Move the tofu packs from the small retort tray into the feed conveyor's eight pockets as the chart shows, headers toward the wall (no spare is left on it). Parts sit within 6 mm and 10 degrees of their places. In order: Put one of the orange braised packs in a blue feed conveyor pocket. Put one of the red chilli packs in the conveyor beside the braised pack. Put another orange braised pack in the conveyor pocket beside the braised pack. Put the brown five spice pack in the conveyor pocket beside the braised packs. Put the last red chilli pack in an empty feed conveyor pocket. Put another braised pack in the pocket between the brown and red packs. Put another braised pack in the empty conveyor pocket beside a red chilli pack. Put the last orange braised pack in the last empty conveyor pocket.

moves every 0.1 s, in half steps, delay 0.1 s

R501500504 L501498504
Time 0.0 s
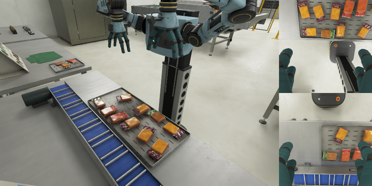C532 R470564472500600500566500425112t519434631i519566631m481566631r481434631e442521542 L522546404499600500434500575112t519566631i519434631m481434631r481566631e594510420

B503500500
B511499499
B522498498
B533497497
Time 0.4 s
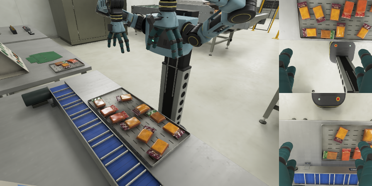C532 R469564471500600500566500425112t519434631i519566631m481566631r481434631e441521541 L521546403499600500434499575112t519566631i519434631m481434631r481566631e593510419

B542496496
B548496495
B551496495
B552496495
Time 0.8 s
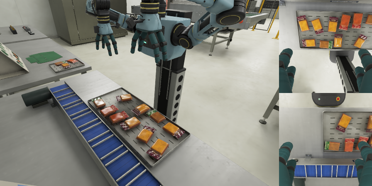C532 R452564460500600500565500424112t519434631i519566631m481566631r481434631e428521533 L503546392500600500435500576112t519566631i519434631m481434631r481566631e578510409

B551495496
B546496496
R501498504 B539497496
L503498505 B530497497
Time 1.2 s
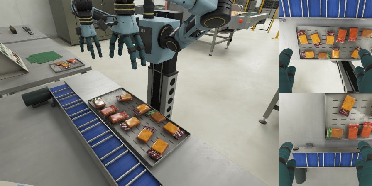C532 R437564451500600500564500423112t519434631i519566631m481566631r481434631e411521522 L487546381500600500435499576112t519566631i519434631m481434631r481566631e560510397

B520498498
hold
hold
hold
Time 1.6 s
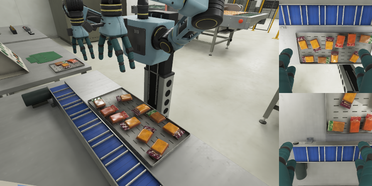C532 R429564446500600500564500423112t519434631i519566631m481566631r481434631e404521518 L479546376500600500436500577112t519566631i519434631m481434631r481566631e552510391

R515512505500502500500t500512500i500488500m500488500r500512500 L503498493t500488500i500512500m500512500r500488500 B501500500
R527534503500504500500 L498502480e490508492
R554562504500510500500t500511499i500489499m500489499r500511499 L498502470t500489500i500511500m500511500r500489500e491516487
R579582507500516500500t500510499i500490499m500490499r500510499 L504502469t500489499i500510499m500510499r500489499
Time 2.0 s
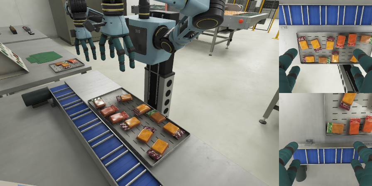C532 R431566447500600500563500422097t519444632i519557632m481557632r481443632e403521517 L479546376499600500436499577098t519557632i519442632m481442632r481558632e552510391

R600594513500522500500t500512500i500489500m500489500r500511500 L510498478t500489500i500511500m500511500r500489500
R607600516500524500500t500512500i500488500m500488500r500512500 L509496486t500489500i500511500m500511500r500489500
R607602516498524498500t500504500i500494500m500494500r500506500e520520447 L503498493t500496500i500506500m500506500r500494500
R605604514498524498500t500514499i500478498m500478498r500522498e527520440 Lt500486499i500522498m500522498r500478498
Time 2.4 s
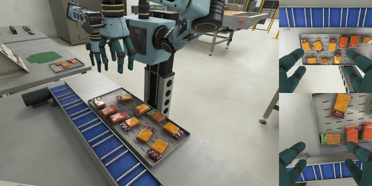C532 R449583447499600501553501415069t519459631i519543631m481543631r481457631e405524511 L480546370499600500436499577071t519542631i519456631m481456631r481544631e551513389

R605604514500524498500t500504500i500494500m500494500r500506500e532524435 Lt500496500i500505500m500505500r500495500
R605604514500524498500t500516498i500477496m500477496r500523496e543530426 Lt500484498i500524496m500524496r500477496
R600598513498522498500t500495500i500506500m500506500r500494500 Lt500505500i500494500m500494500r500507500
R592592512498520498500
